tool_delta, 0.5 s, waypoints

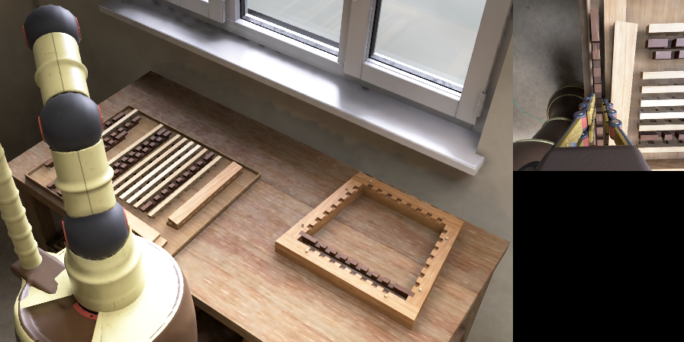R -454 1349 1274, 0 100 0, 59 0 80, 13. Base. Camera 1388, 0 68 73, 100 0 0

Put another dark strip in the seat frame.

R498501454500500500496 B500500500
